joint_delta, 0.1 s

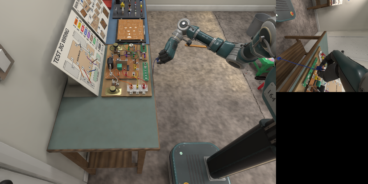R joints -21 32 47 88 -88 90 36, 339 -474 873, 72 -1 -70, 0 100 -1, 3, tips 16 34 124, 17 59 126, 7 45 63, -11 43 56, -22 42 51. Torso joints 776. Base. Camera 484 217 1550, -3 -57 -82, -100 2 1

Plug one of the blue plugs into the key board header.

R509505493489498497498497t502514495i501485494m500500500r500500500l501499501 B500500500
